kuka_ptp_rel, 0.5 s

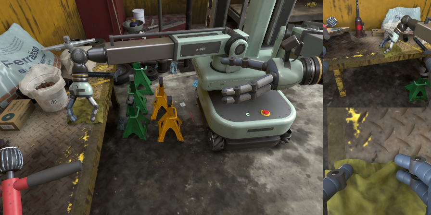R joints 76 95 258 30 -81 14, 340 -851 469, 54 -10 -84, -6 -99 8, 56, tips 0 -41 146, 12 31 147, -12 33 146. L joints -29 106 244 76 -81 19, 540 -370 760, -27 -95 -18, -96 28 0, 126, tips 0 75 145, 12 -74 147, -12 -74 147. Torso joints 106. Camera 916 -546 1024, -73 3 -68, 8 100 -4

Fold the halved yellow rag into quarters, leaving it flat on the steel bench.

R: PTP_REL {A1 0.08, A2 0.93, A3 0.9, A4 -0.05, A5 -0.83, A6 0.40}
R: GRIP(58.9)
R: SET_thumb({thumb_x 0.0, thumb_y -4.3, thumb_z 0.3})
R: SET_index({index_x 0.0, index_y 8.0, index_z -0.1})
R: SET_middle({middle_x 0.0, middle_y 7.3, middle_z 0.0})
